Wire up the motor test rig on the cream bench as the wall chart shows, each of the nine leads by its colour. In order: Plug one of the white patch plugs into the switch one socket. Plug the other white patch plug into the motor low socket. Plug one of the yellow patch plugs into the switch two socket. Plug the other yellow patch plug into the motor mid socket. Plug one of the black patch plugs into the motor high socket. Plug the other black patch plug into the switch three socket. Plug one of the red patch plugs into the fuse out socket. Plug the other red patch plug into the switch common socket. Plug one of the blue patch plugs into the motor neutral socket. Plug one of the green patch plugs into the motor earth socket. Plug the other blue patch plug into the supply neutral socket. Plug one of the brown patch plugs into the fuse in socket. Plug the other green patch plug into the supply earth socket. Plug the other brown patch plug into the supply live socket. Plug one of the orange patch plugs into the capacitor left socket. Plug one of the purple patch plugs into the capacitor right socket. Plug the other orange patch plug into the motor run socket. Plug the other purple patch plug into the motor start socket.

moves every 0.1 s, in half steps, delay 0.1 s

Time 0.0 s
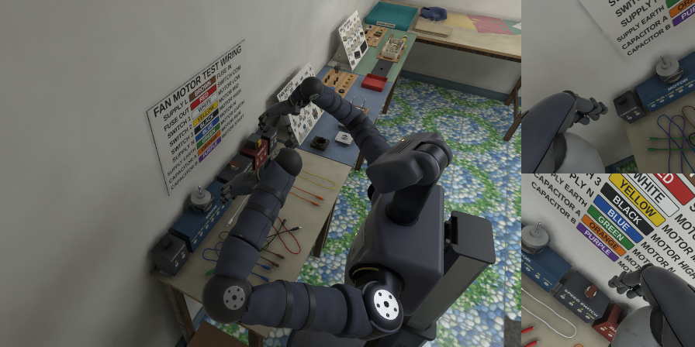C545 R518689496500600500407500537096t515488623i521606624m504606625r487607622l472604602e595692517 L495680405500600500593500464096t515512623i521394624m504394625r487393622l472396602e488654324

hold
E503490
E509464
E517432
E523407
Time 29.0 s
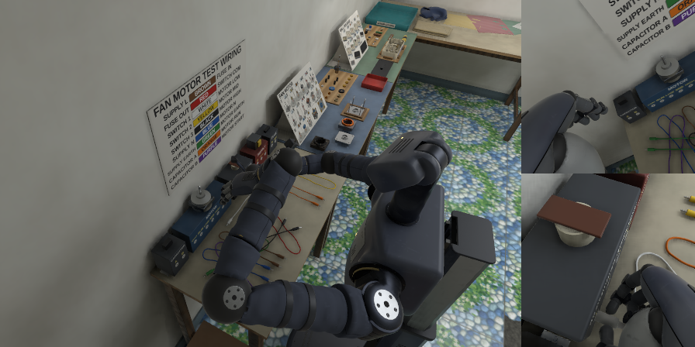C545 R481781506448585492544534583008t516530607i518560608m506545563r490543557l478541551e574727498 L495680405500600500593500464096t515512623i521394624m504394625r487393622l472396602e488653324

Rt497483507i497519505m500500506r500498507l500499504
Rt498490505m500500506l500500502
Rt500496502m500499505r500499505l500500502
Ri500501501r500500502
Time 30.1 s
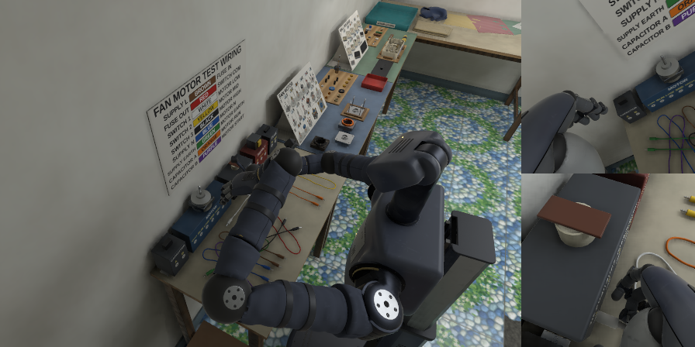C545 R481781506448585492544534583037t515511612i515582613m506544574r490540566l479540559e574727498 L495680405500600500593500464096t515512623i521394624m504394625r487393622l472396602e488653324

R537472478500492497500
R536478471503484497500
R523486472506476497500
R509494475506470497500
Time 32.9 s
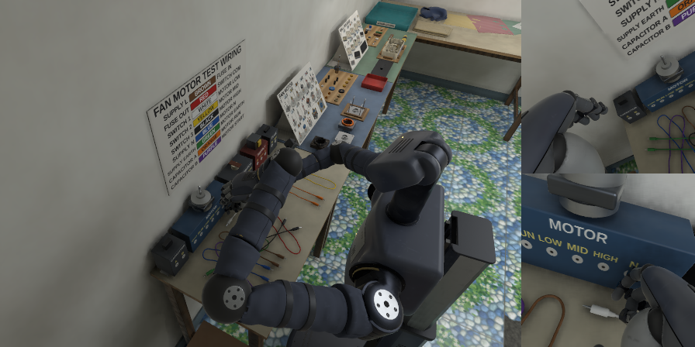C545 R478783470479590463415502552037t515511612i515582613m506544574r490540566l479540559e582721505 L495680405500600500593500464096t515512623i521394624m504394625r487393622l472396602e488653324

R494502497501494501500
hold
hold
hold
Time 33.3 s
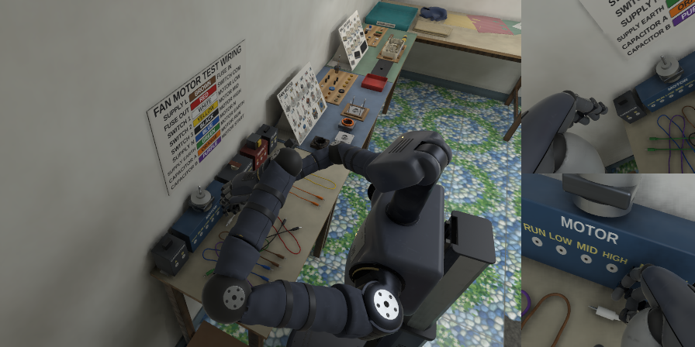C545 R477784469480591462412500547037t515511612i515582613m506544574r490540566l479540559e581721505 L495680405500600500593500464096t515512623i521394624m504394625r487393622l472396602e488653324

R501510501
R501518501
R500522500
R497522500
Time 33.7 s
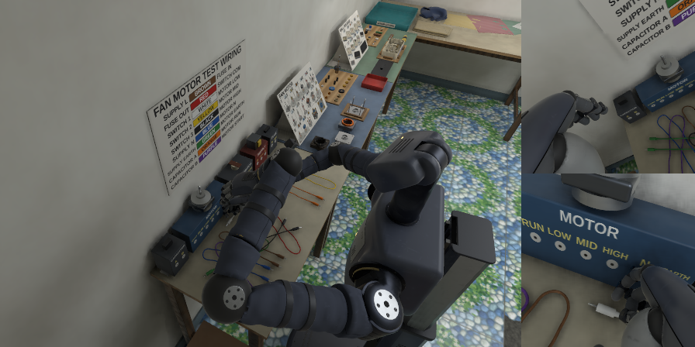C545 R477786470480591462412500547037t515511612i515582613m506544574r490540566l479540559e581722504 L495680405500600500593500464096t515512623i521394624m504394625r487393622l472396602e488653324

R497522497
R499518499
R500510500
R500504500
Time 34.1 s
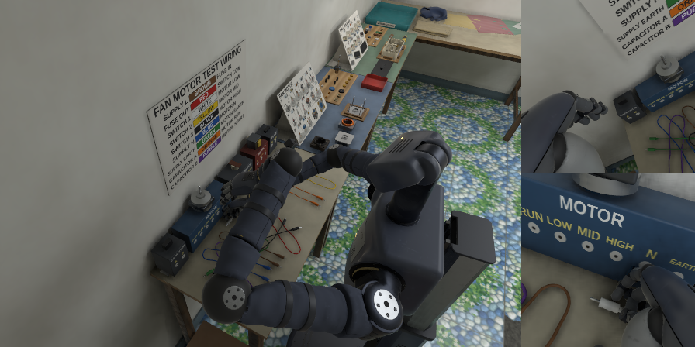C545 R477790469480590462412500547037t515511612i515582613m506544574r490540566l479540559e580724503 L495679405500600500593500464096t515512623i521394624m504394625r487393622l472396602e488653324

hold
hold
R500506500t501505495i501496494
R500510500t502512494i502488494
R500510500t502512495i502488496
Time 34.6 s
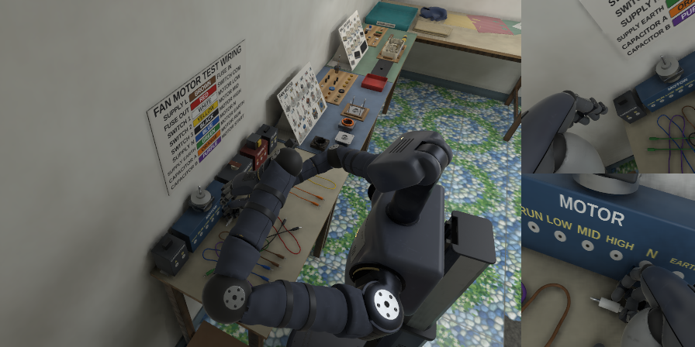C545 R477791469480591462412500547032t516514610i516579610m506544574r490540566l479540559e580724503 L495680405500600500593500464096t515512623i521394624m504394625r487393622l472396602e488653324

R501506499t501510498i501490499
R501504499t501507500
Rt500502500
Rt500505498i502491496m500500498r500500498l500500499
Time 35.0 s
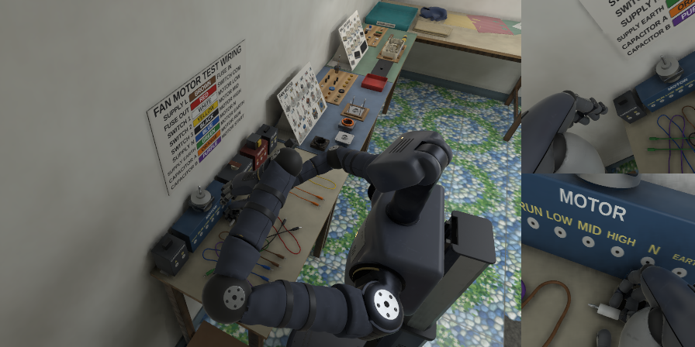C545 R477792469480590462412500547015t518526606i517568608m506544574r490540566l479540559e580725502 L495679405500600500593500464096t515512623i521394624m504394625r487393622l472396602e488653324

Rt500513494i503483492m500500497r500500497l500500497
Rt501517493i504481491m500500497r500500497
Rt501512496i502491497m500500497r500500497l501500498
Rt499494503i498510505m500500502r500500502l500499502
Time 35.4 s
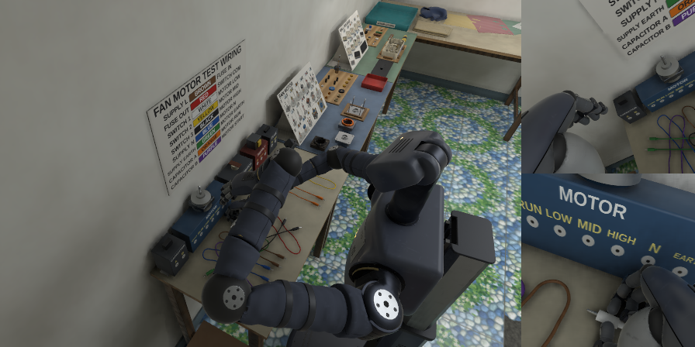C545 R477793469480591462412500547002t518533604i519557603m506544571r490540563l479540556e580725502 L495680405500600500593500464096t515512623i521394624m504394625r487393622l472396602e488653324

Rt499493503i498512505m500500502r500500502
Rt499491503i497513505m500500504
R500500500500498500500t500496501i499505501m500500502r500500501l500500502
Rt499498501
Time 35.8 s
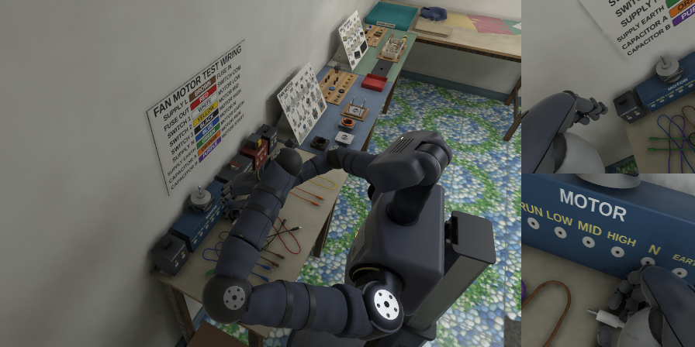C545 R477792469480590462412500547013t518527607i517567608m506544574r490540565l479539559e580725502 L495679405500600500593500464096t515512623i521394624m504394625r487393622l472396602e488653324

hold
Rt500501500i500500501
Ri500499501
Ri500498500
Ri500498500
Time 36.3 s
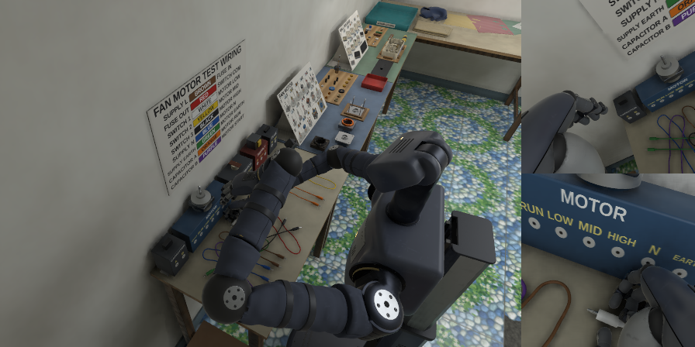C545 R477792469480590462411500546013t518528607i517567608m506544574r490540566l479539560e580724503 L495680405500600500593500464096t515512623i521394624m504394625r487393622l472396602e488653324

Ri500498500
Ri500498500
Rt500501500
R501502501
R501502504
R500500500t499500500
hold
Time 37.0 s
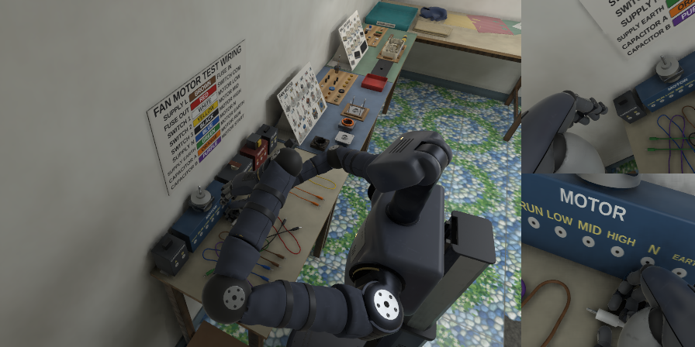C545 R477792470480590462411500546010t518529607i517565608m506544574r490540566l479539560e580724503 L495679405500600500593500464096t515512623i521394624m504394625r487393622l472396602e488653324

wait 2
Ri500501500
Rt500505500i501495500
hold
R500502500
Ri500495500
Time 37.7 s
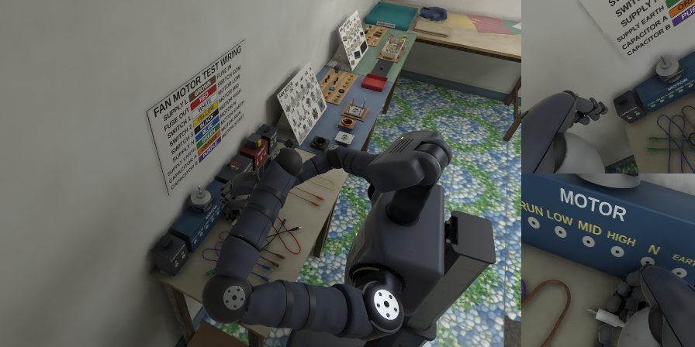C545 R477792469480591462411500546005t517532606i518561608m506544574r490540566l479539560e580724503 L495679405500600500593500464096t515512623i521394624m504394625r487393622l472396602e488653324

Rt500501500i500495500
Rt500502500i501495500
Rt500499499i500499499
Rt500502498i500498498m500500498r500501498l500501498
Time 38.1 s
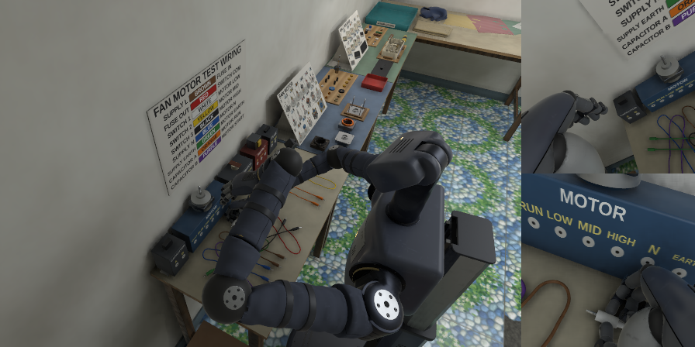C545 R477792469480590462411500546002t518533607i519557608m506544574r490540566l479539560e580724503 L495679405500600500593500464096t515512623i521394624m504394625r487393622l472396602e488653324

Ri500498498m500500497r500500497l501500497
R499502499t500503499i500497499m500500497l501500497
Rt500501500i500498500m500500497r500500497l501500497
R500502500m500500497
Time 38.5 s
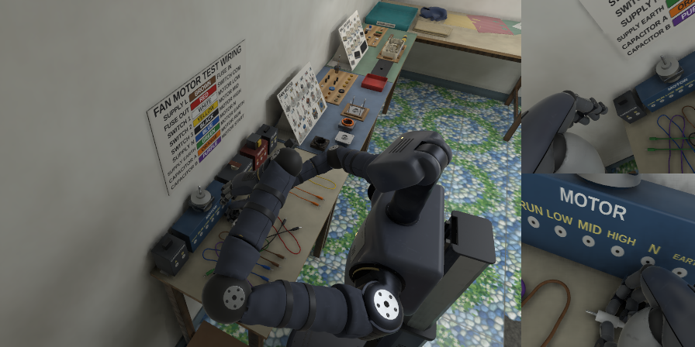C545 R477792469480591462411500546001t518534606i519557607m506544572r490540563l479539557e580724502 L495679405500600500593500464096t515512623i521394624m504394625r487393622l472396602e488653324

Rm500500497r500501498
Rl500501499
Rt500502499i500497499r500501499
Rt501507497i502493497
Rt502514492i503487492m500500499r500501499l500500499
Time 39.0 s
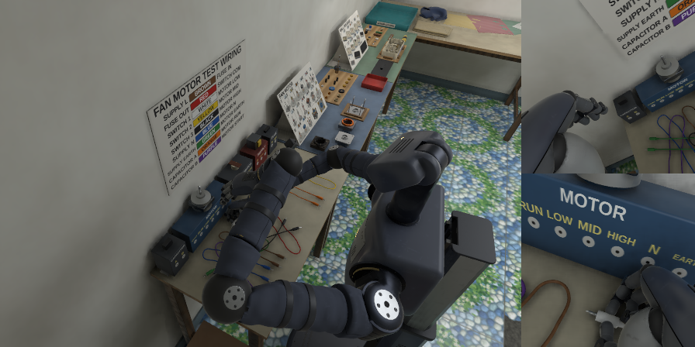C545 R477792469480590462411500546001t518534606i519557608m507544568r490541560l479540555e580724502 L495679405500600500593500464096t515512623i521394624m504394625r487393622l472396602e488653324

R500498500t503520488i504482487m500501498r500501498l500501498
R500490500m500500497r500501497
R500484500t502519490i504482489m500500497l500501498
R500480500t501514493i503486492m500500497r499501497l500501498
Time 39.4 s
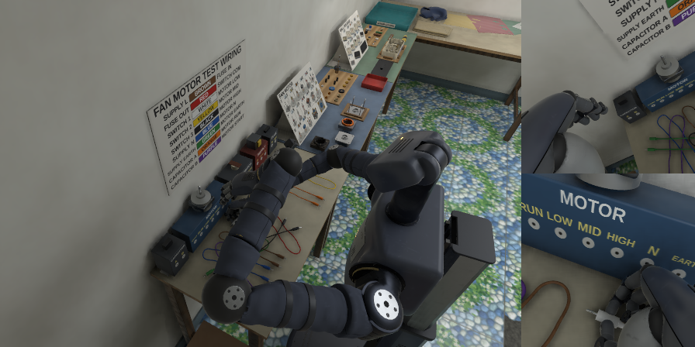C545 R477791469481591462411500546000t518535605i519556607m507544565r490542558l479541553e580724503 L495680405500600500593500464096t515512623i521394624m504394625r487393622l472396602e488653324

R500480500t501510495i502490495m500500497
R499480499t501509495i502491495m500501498
R499486499r500501499l500500499
hold
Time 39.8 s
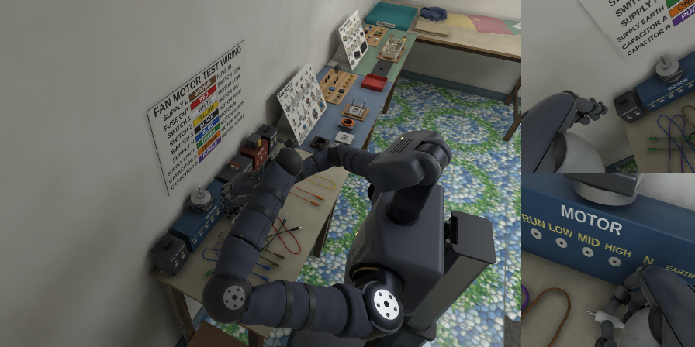C545 R477787469480590462411500547000t518535606i519556608m507545562r490543556l478542551e581722504 L495679405500600500593500464096t515512623i521394624m504394625r487393622l472396602e488653324

hold
hold
R500496497499506499500
R500490492497514494500
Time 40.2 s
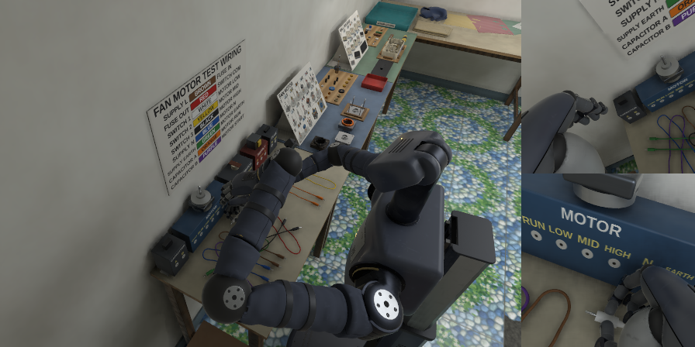C545 R477787469480591462412500547000t518535606i520556608m507545562r490543555l478542550e581722504 L495680405500600500593500464096t515512623i521394624m504394625r487393622l472396602e488653324

R500486486495522491500
R499482484493528490500
R499482484493532490500
R499482484493532490500
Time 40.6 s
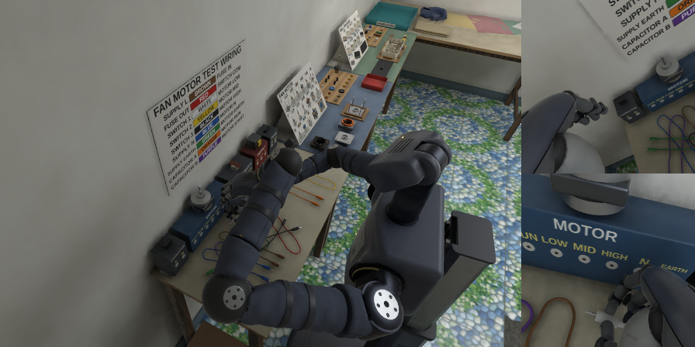C545 R477783467479590462422508562000t518535606i520556608m507545562r490543555l478542550e579724503 L495680405500600500593500464096t515512623i521394624m504394625r487393622l472396602e488653324

R497486483492532491500t501511495i501490494
R495488483493532493500t501509495
R495492483493532493500i501491495
R495492483492532494500
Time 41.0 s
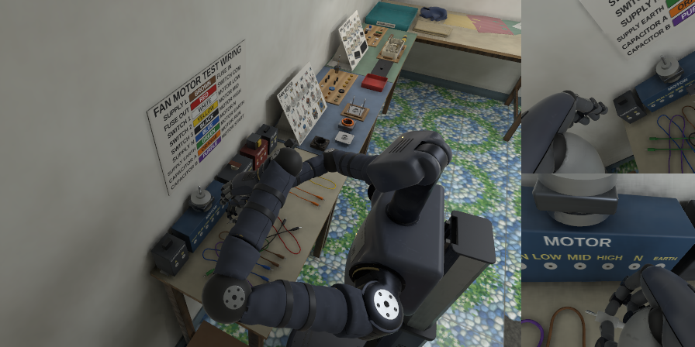C545 R476780463475589462440517578000t518535606i519555608m507545562r490543555l478542550e575726499 L495680405500600500593500464096t515512623i521394624m504394625r487393622l472396602e488653324

R495496486493532496500
R493500484494532497500
R492500483494532497500
R492500483494532497500
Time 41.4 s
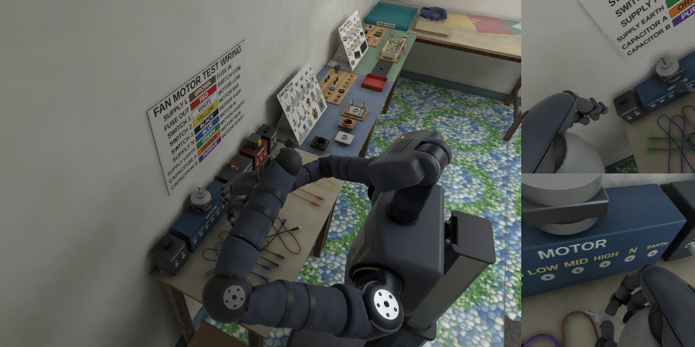C545 R474780460469588464462523590000t518535606i519555608m507545562r490543555l478542550e570729494 L495680405500600500593500464096t515512623i521394624m504394625r487393622l472396602e488653324

R489502486494534497500
R488502487493534498500e469502474
R488500487493532498500e465492481
R488500487496532499500e464486482
